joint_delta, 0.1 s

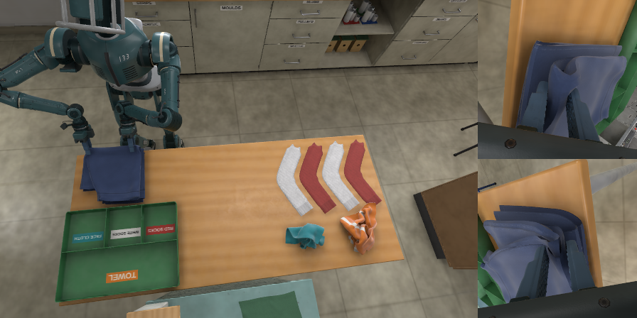R joints 85 54 -124 136 -161 68 10, 382 -189 62, 58 5 -81, -81 -7 -59, 22. L joints 81 7 -122 122 -151 99 43, 368 22 62, 71 7 -70, 69 6 72, 22. Torso joints 412. Base. Camera 944 447 1323, -38 9 -92, 3 100 8

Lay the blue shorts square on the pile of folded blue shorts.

R514498504508546504485500 L497501509513513505502499 B500500500
